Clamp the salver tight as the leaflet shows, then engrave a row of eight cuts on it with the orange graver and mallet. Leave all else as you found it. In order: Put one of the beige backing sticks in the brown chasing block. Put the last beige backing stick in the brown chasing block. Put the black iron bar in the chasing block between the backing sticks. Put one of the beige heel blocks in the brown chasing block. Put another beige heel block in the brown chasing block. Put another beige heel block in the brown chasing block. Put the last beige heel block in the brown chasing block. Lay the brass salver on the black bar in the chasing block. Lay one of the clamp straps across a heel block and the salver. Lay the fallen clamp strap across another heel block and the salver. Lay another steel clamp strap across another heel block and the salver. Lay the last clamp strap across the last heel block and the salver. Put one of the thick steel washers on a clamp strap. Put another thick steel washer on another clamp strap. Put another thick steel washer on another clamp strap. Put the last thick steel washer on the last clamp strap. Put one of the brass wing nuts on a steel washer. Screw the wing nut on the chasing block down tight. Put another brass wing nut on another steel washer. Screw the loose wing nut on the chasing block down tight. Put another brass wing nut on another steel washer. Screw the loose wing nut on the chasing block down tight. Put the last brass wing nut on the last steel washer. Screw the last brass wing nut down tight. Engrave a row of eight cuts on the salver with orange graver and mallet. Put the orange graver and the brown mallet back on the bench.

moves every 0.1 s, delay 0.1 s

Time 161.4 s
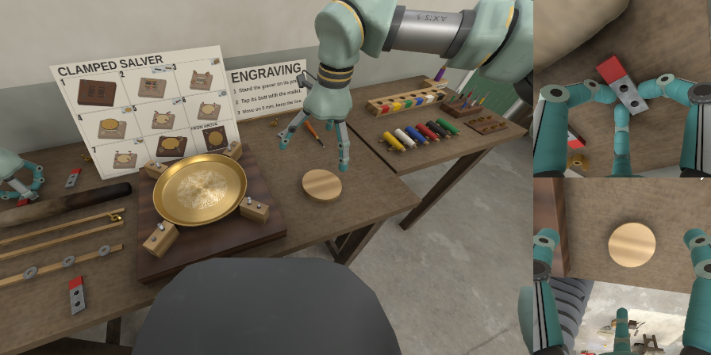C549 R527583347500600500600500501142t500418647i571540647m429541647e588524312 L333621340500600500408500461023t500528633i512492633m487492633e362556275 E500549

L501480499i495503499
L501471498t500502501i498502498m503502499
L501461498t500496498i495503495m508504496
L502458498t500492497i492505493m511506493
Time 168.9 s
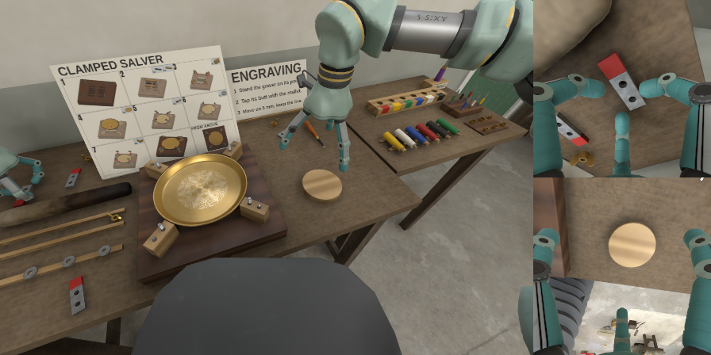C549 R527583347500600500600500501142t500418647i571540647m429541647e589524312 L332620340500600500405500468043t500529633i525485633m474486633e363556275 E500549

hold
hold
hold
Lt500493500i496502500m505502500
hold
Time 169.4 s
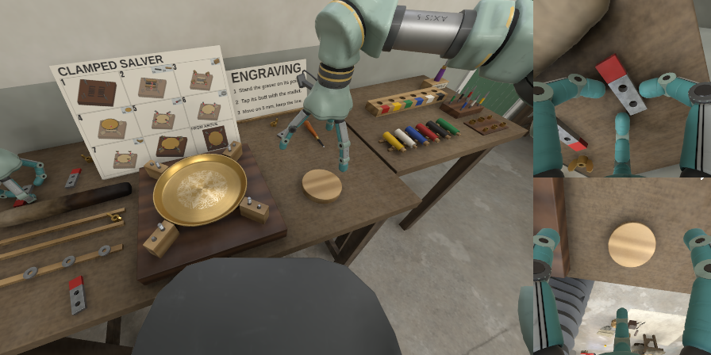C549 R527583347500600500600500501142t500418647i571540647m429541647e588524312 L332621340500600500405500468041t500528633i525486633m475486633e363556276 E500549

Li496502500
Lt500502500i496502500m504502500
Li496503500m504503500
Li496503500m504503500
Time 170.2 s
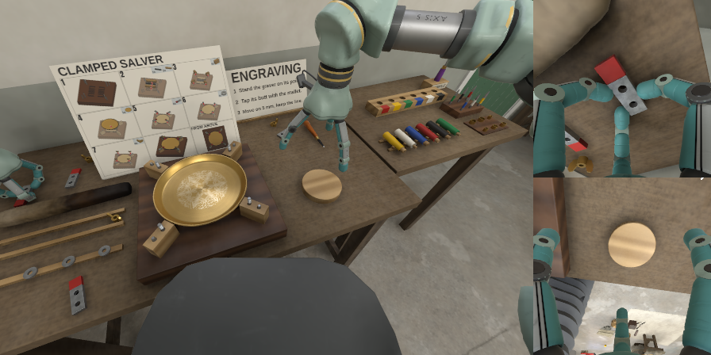C549 R527583347500600500600500501142t500418647i571540647m429541647e588524312 L332621340500600500405500468026t500527633i516490633m485491633e363556276 E500549

Li496503500m499499500
Li496503500
L501497499i496503500
L501494499i496503500
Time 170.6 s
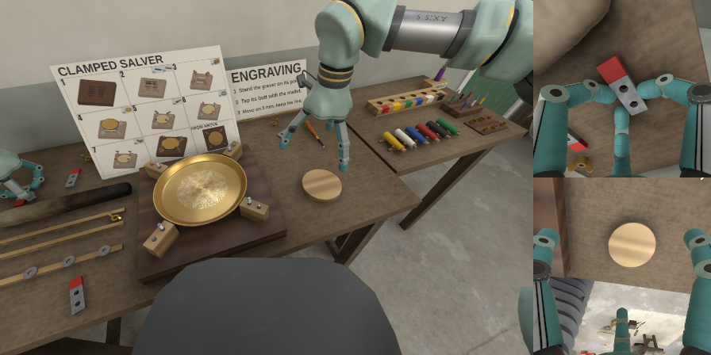C549 R527583347500600500600500501142t500418647i571540647m429541647e588524312 L332621340500600500405500468025t500527633i512492633m484490633e363556276 E500549

L501488499t500494498i497503497m504503498
L501481498t500490496i494505494m508505495
L502472498t500488495i491506492m511507493
L502462498i493507493m508505495
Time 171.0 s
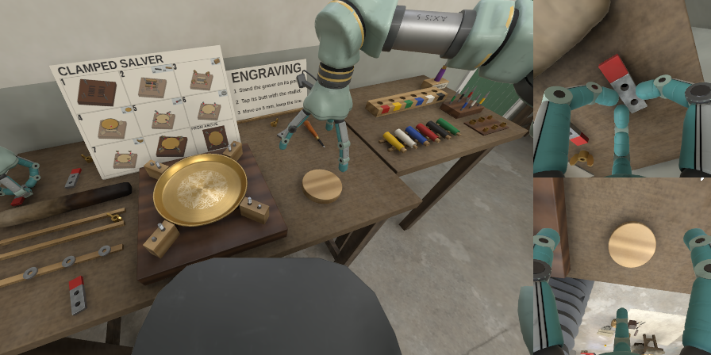C549 R527583347500600500600500501142t500418647i571540647m429541647e589524312 L332617339500600500405500468018t500525633i509492632m489492630e362554275 E500549

L502457499t500488494i493509493m505505497
L501460499i494509494m501505499
L501469499m500504501
L502481499
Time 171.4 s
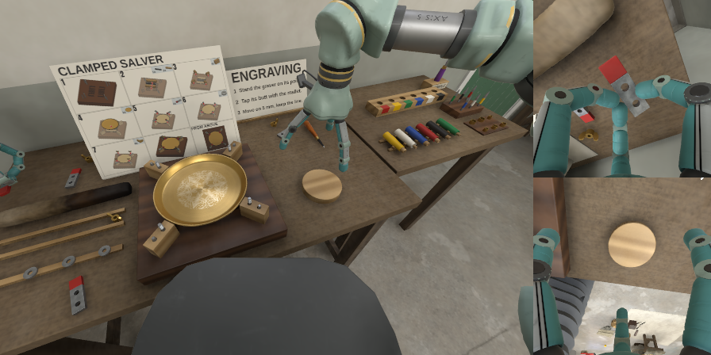C549 R527583347500600500600500501142t500418647i571540647m429541647e588524312 L332604339500600500405500468015t500525634i508492631m493493628e362548275 E500549

Lt500488492i495510494m499504500
hold
hold
R515499492 L516497496500507500500i496511495m498505501
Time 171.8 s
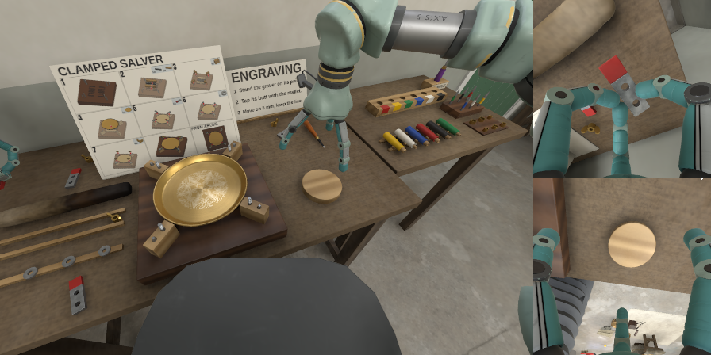C549 R527583347500600500600500501142t500418647i571540647m429541647e589524312 L332602339500600500405500468015t500525634i508492631m493493629e362547275 E500549

R531499484 L532496492500514499500
R552498474 L554494487500522499500
R566498466 L570491483500528499500t500487491m497504501
R575498462 L580491481500533499500
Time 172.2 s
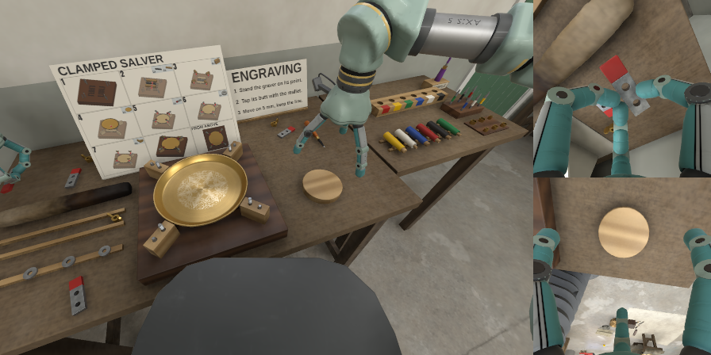C549 R541583341500600501600500501142t500418647i571540647m429541647e602524304 L346601337500600500401500489014t500526635i507493631m492494629e359548267 E500549

R576498462 L584492480499534499500
R565499467 L584493481499535499500t500486490i497511494m496504501
R551499474 L584493481499535498500
R531499483 L584493481499536498500e505493511
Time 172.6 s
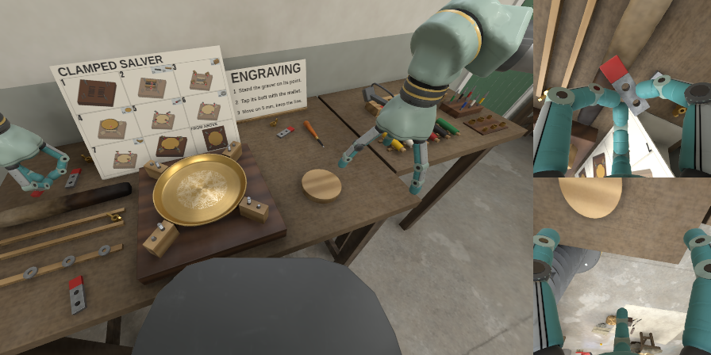C549 R562583330499600501600501501142t500418647i571540647m429541647e620527288 L373599331500600499404500528015t500525634i507493631m491493630e356548263 E500549

R516499491 L584493481498536498500e507494518
L584492481498536499500e511492526
L584492481498535499500i498511495
L584493481499535499500
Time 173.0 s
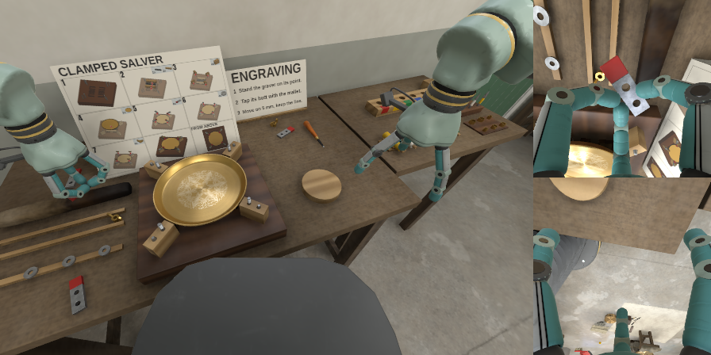C549 R566583328500600500600500501142t500418647i571540647m429541647e622527285 L401597325500600497423502564015t500525634i507493631m491493630e359546270 E500549

L585493481499535499500
L585493481498536499500
L585492481498536500500
L584492481498535500500
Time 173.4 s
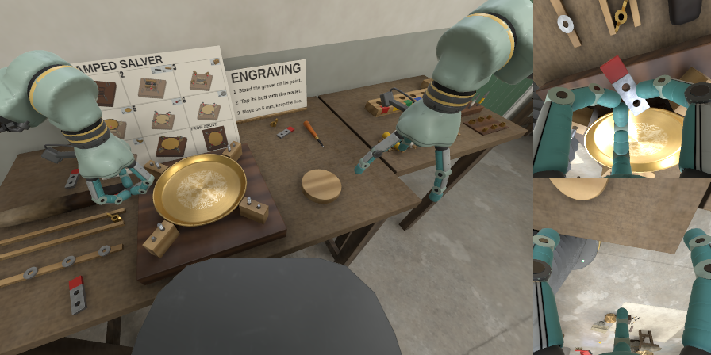C549 R566583328500600500600500501142t500418647i571540647m429541647e622527285 L429596319499600496455503589015t500525634i507493631m491493630e369544286 E500549

L584492480499535500500
L583493480499535500500
L584493480499535500500
L584493481499535500500
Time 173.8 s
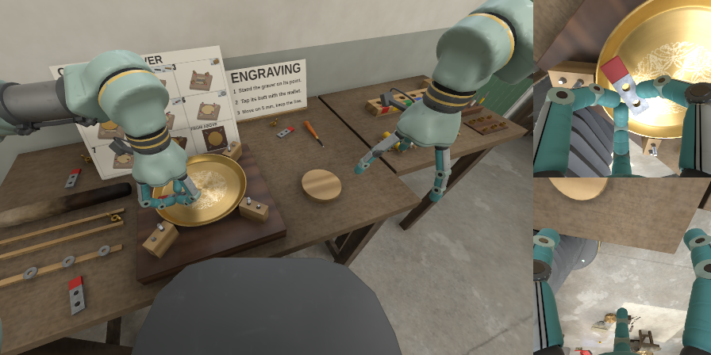C549 R566583328500600500600500501142t500418647i571540647m429541647e622527285 L456593313496600496493504600015t500525634i507493631m491493630e389540306 E500549

L583493481499535500500
L578493481499533500500
L571494483499530500500
L555498486499524500500
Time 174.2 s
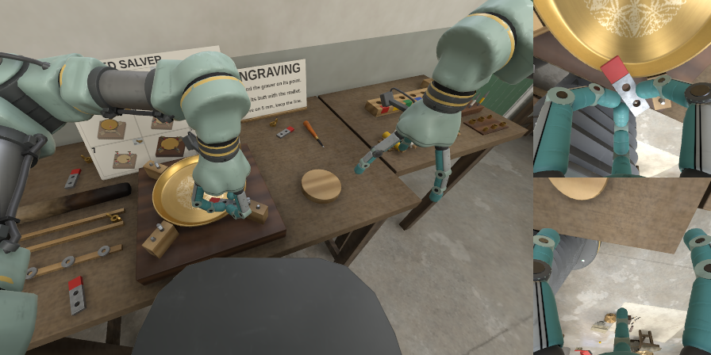C549 R566583328500600500600500501142t500418647i571540647m429541647e622527285 L482592308494600496531506595015t500525634i507493631m491493630e417537319 E500549

L538503490499517499500
L520504494500509499500
L509502497500504499500
L502500498
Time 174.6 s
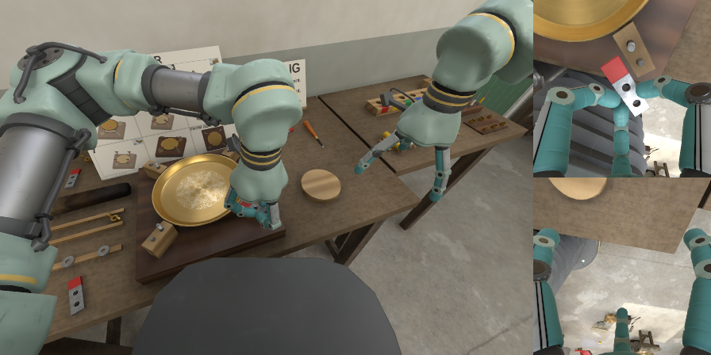C549 R566583328500600500600500501142t500418647i571540647m429541647e622527285 L492593305493600496545506589015t500525634i507493631m490493630e428536321 E500549

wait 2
Li499510496m498505500
hold
L497499499
hold
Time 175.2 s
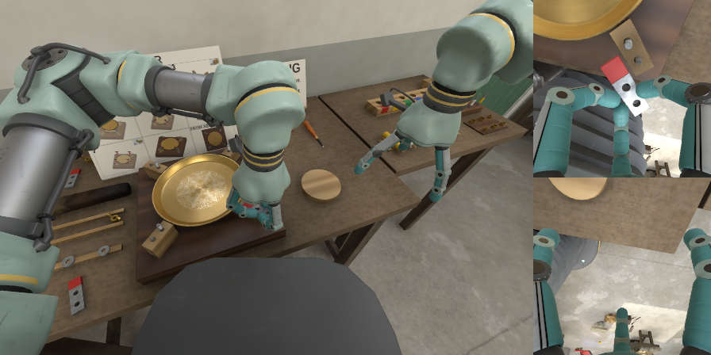C549 R566583328500600500600500501142t500418647i571540647m429541647e622527285 L493593305494600496545506589015t500525634i507493631m490493630e428537321 E500549

hold
hold
hold
L495500505500499500500
L492500512
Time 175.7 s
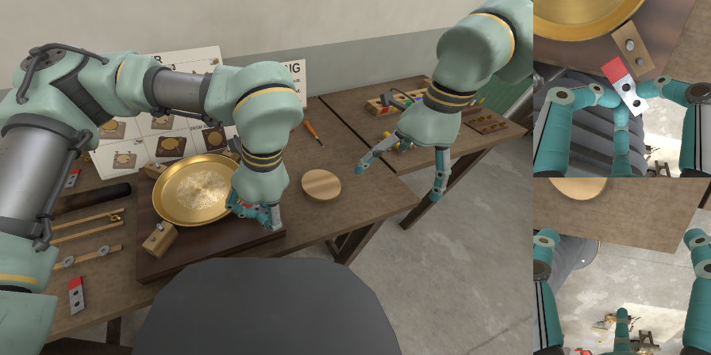C549 R566583328500600500600500501142t500418647i571540647m429541647e622527285 L492593305493600496545506589015t500525634i507493631m490493630e427537321 E500549

L489501518500498499500
L488501519501497499500
L489503515
L492504512
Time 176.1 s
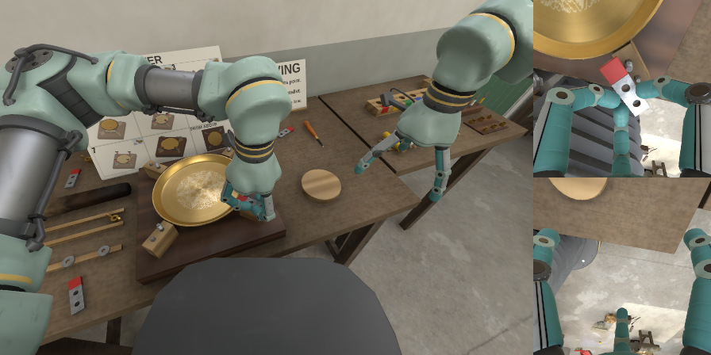C549 R566583328500600500600500501142t500418647i571540647m429541647e622527285 L489594311494600496543506590016t500525634i505492630m489492631e422537321 E500549

L495505509
L497504508i502513498m501507499
L498503505
L499502503i504514498m503509497
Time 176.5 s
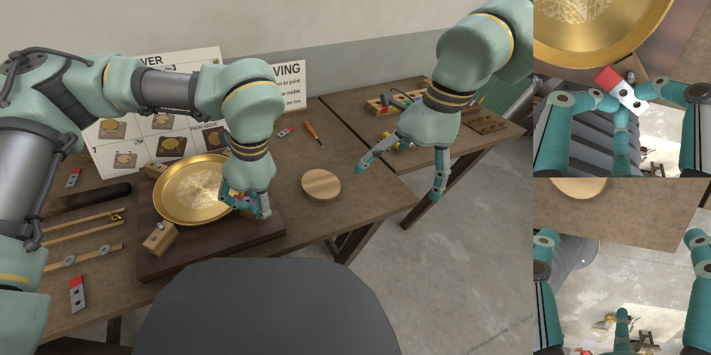C549 R566583328500600500600500501142t500418647i571540647m429541647e622527286 L487595313494600496542506590018t500523632i502489630m487490633e421538321 E500549

L500502502
L501501502
L502501503
L502501504
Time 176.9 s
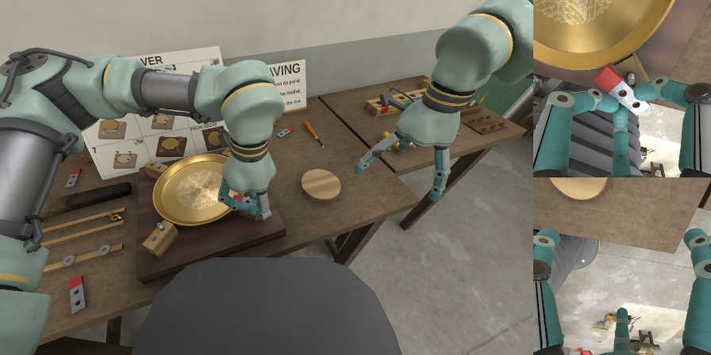C549 R566583328500600500600500501142t500418647i571540647m429541647e622527286 L487595313494600496542506590018t500523632i503488630m487490633e421538321 E500549

L502502505t500489493m504510495
L501502506
L500502505
L500503504
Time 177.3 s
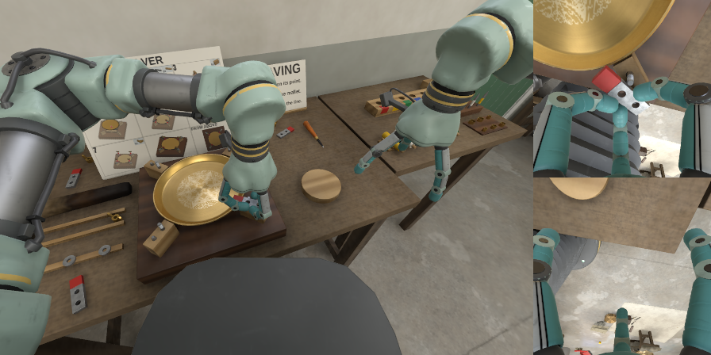C549 R566583328500600500600500501142t500418647i571540647m429541647e622527286 L488596313494600496542506591018t500522631i502487630m487490633e421538321 E500549

hold
Li505516498m505511493
hold
hold
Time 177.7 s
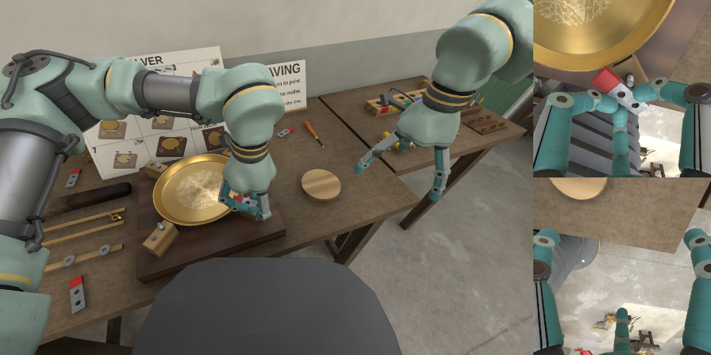C549 R566583328500600500600500501142t500418647i571540647m429541647e622527286 L487596313494600496542506590018t500522631i502487630m487489633e421538321 E500549

L500494501500500500500
L499488500500501500500
L499486502500505498500t500491495m506512492
L499487506500511496500
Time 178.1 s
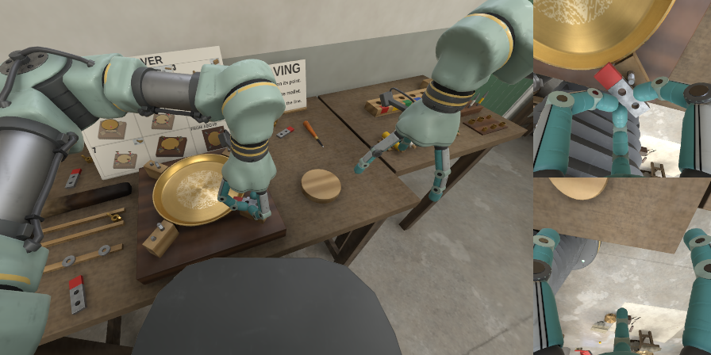C549 R566583328500600500600500501142t500418647i571540647m429541647e622527285 L487594312494600496543507590017t500523632i504489631m488490631e421537320 E500549

L499492510499517494500t500489493m504511495
L500496512498520493500
L501499511499516494500m500509499
hold
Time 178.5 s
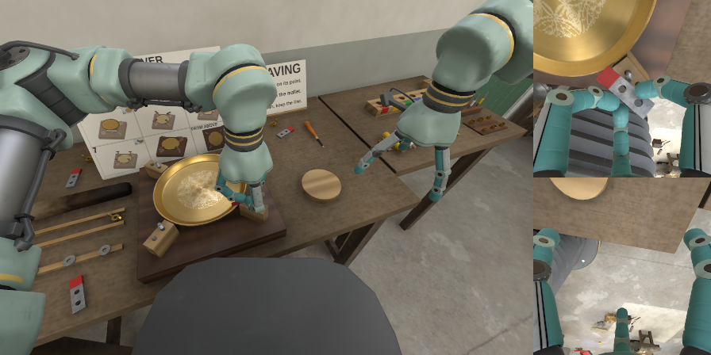C549 R566583328500600500600500501142t500418647i571540647m429541647e622527286 L487592315499600495560505580009t500520632i505495628m491496627e418536320 E500549

Lt500491496i494506497m507502499
Li491500497m508499498
Lm507500498
Lt500500505i498498504m501498505
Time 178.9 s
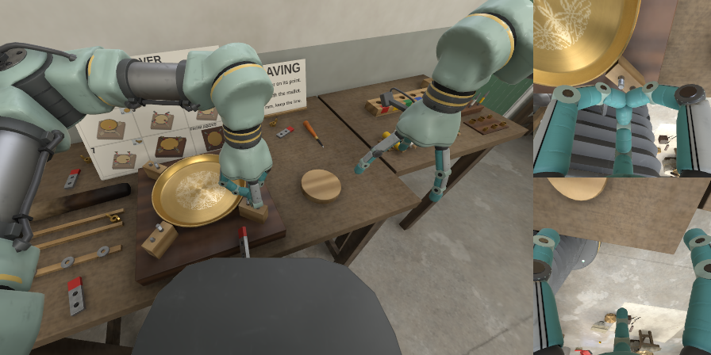C549 R566583328500600500600500501142t500418647i571540647m429541647e622527284 L487592316500600495562504578000t500512628i505500629m493498629e417536319 E500549

Lt500499504
Lt500498503m503499503
Lt500496501m504501500
Lt500495500i498500499
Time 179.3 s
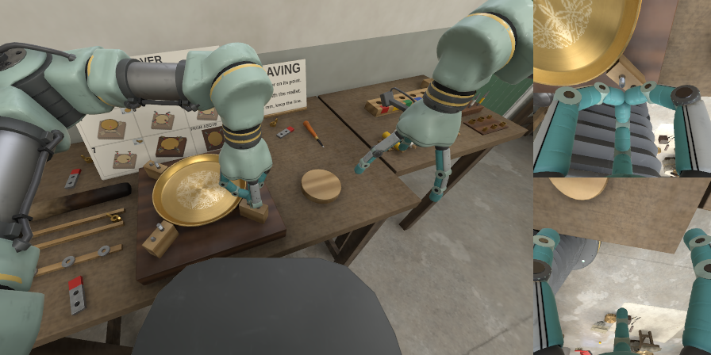C549 R566583328500600500600500501142t500418647i571540647m429541647e622527285 L487592316500600495562504578000t500511633i506498634m493497634e417536319 E500549

Lt500495500
Li497501498
Lt500496497i493504495m507504495
Lt500493495i489506491m511507491
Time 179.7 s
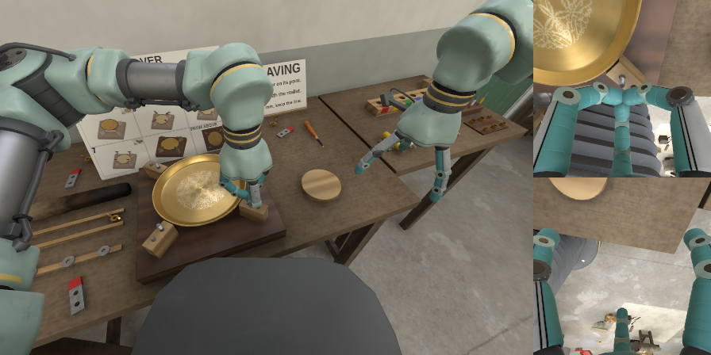C549 R566583328500600500600500501142t500418647i571540647m429541647e622527285 L487592316500600495562504578000t500508634i506497635m493496634e417536319 E500549

Lt500491493i486508488m514508488
Lt500492494m513508489
Lt500492494i487507489
hold
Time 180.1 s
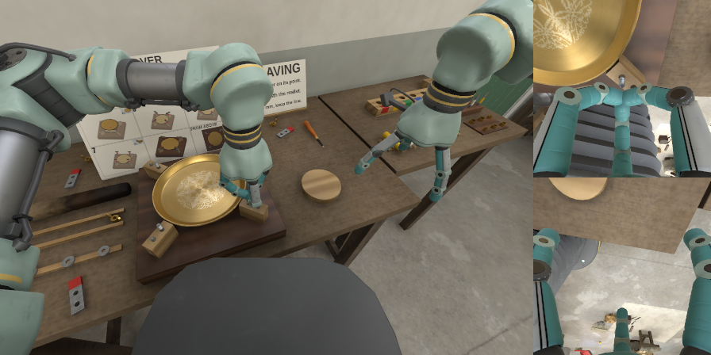C549 R566583328500600500600500501142t500418647i571540647m429541647e622527285 L487592316500600495562504578000t500507633i506498634m495497633e417536319 E500549

hold
hold
hold
R503499494500511500500
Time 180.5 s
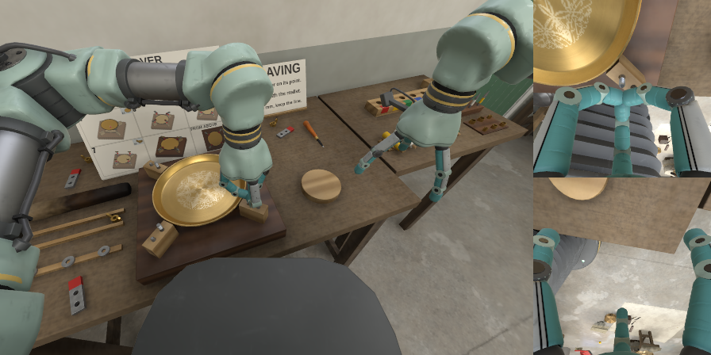C549 R566583328500600500600500501142t500418647i571540647m429541647e622527285 L487592316500600495562504578000t500507633i506498634m495497633e417536319 E500549

R508499488500524500500
R514499482500538500500
R517499477500547500500
R518499475500552500500
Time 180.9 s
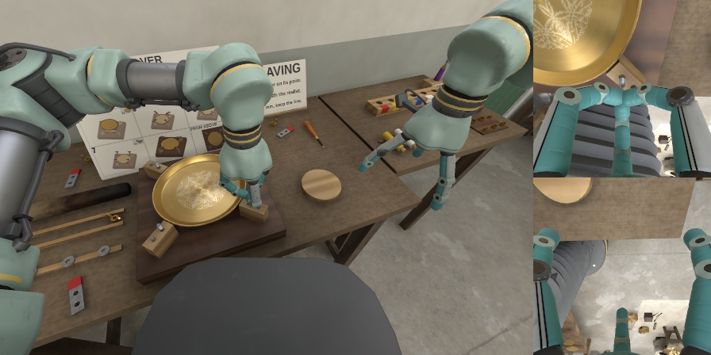C549 R570583323500600500594500467142t500418647i571540647m429541647e626529280 L487592316500600495562504578000t500507633i506498634m495497633e417536319 E500549

R519499474500553500500
R519500474500554500500
R519500475500554500500
R519500475499554500500
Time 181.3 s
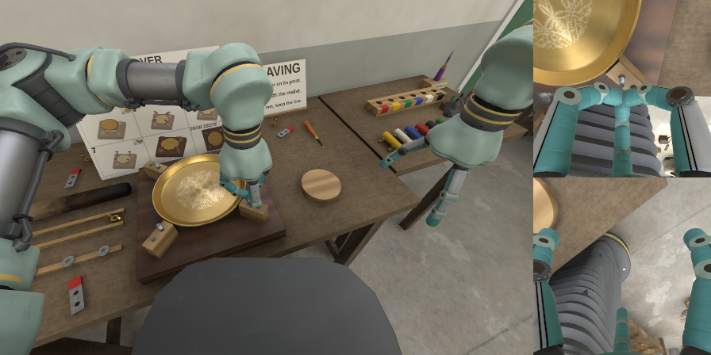C549 R577583315500600501558501418142t500418647i571540647m429541647e631534272 L487592316500600495562504578000t500507633i506498634m495497633e417536319 E500549

R519499474499554500500
R519499474499554499500
R518499475500553499500
R516500477500548500500
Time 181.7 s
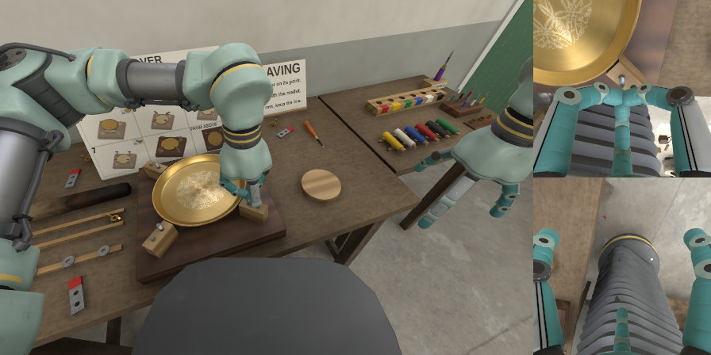C549 R583583307500600500500500400142t500418647i571540647m429541647e636538263 L487592316500600495562504578000t500507633i506498634m495497633e417536319 E500549

R513500481500540500500
R508499487500526500500
hold
hold
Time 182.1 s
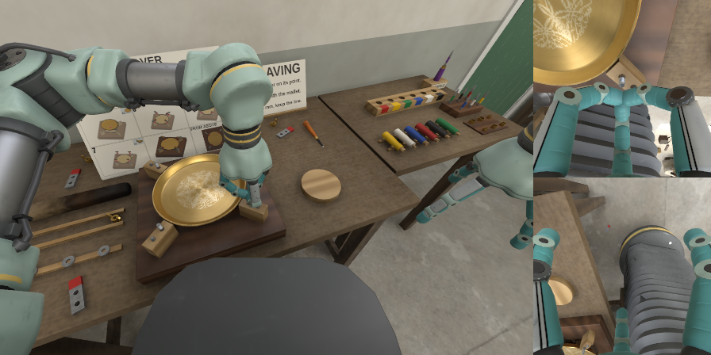C549 R587584302500600500464500407142t500418647i571540647m429541647e638541257 L487592316500600495562504578000t500507633i506498634m495497633e417536319 E500549

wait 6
R498498499
R498498499500501500500
hold
hold
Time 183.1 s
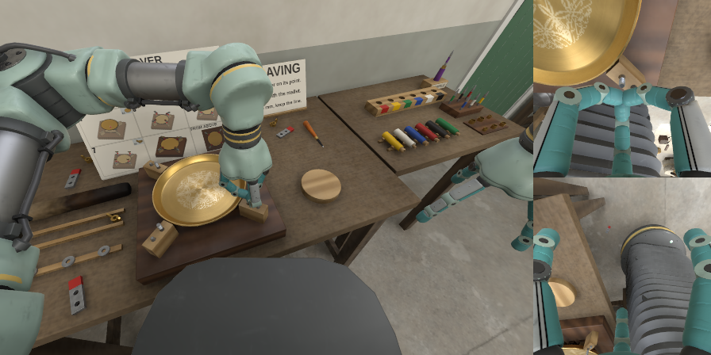C549 R587584302500600500463500407142t500418647i571540647m429541647e638541257 L487592316500600495562504578000t500507633i506498634m495497633e417536319 E500549

hold
L495490500500501500500m512507490
L487482502500502500500t500499497i495502493m505503494
L467483508500504500500t500512499i509494498m491495498
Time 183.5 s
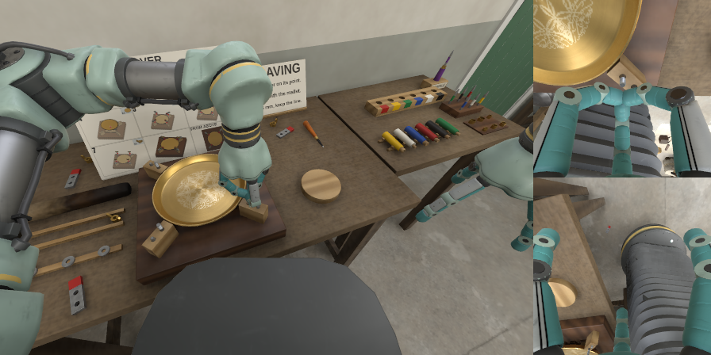C549 R587584302500600500463500407142t500418647i571540647m429541647e638541257 L486590316500600495563504577000t500508632i506498633m495497633e415534318 E500549

L445490513500507500500t500520500i519488499m481489499
L429498517501509500500t500518502i518488501m481489501
L421500519501510500500t500512501i513492501
L419502519501510500500
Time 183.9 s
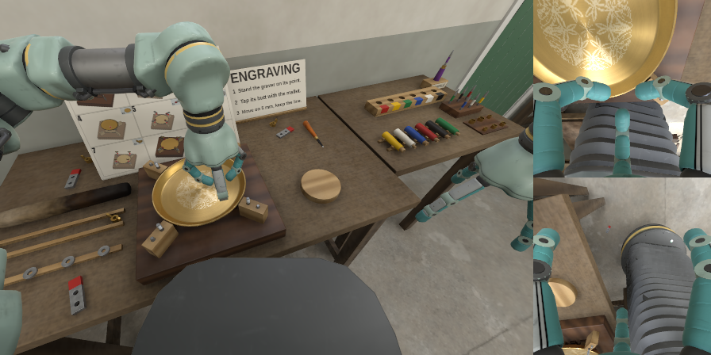C549 R587584302500600500463500407142t500418647i571540647m429541647e638541257 L466588322500600495570503572038t500527633i523486633m477487632e397532310 E500549

L419502519501511500500
L420502519501511500500
L420502520501511501500
L419502520501511501500
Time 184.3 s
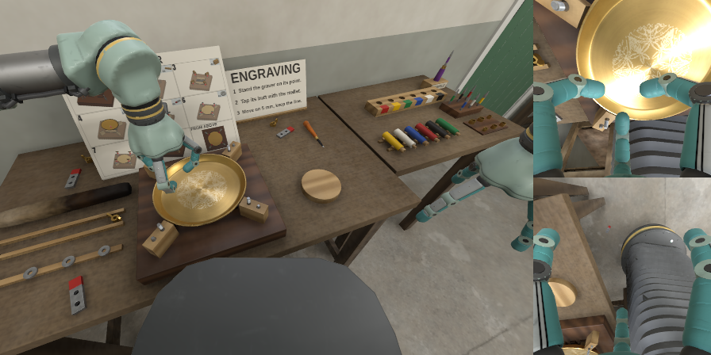C549 R587584302500600500463500407142t500418647i571540647m429541647e638541257 L440589329500600496578502563043t500530633i525485633m475486633e379532295 E500549

L419502520501511500500
L419502520501511500500
L419502520501511500500
L419502519501511501500
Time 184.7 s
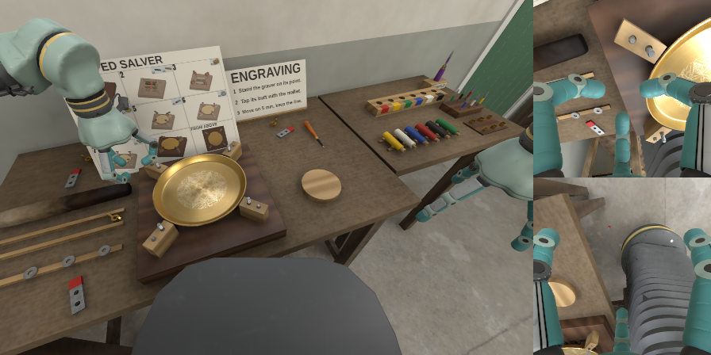C549 R587583302500600500463500407142t500418647i571540647m429541647e639541257 L413590336500600497585502553043t500530633i525485633m475486633e368533283 E500549

L419502520502511501500
L419502520502511500500
L420503520502511500500
L420504519501511500500
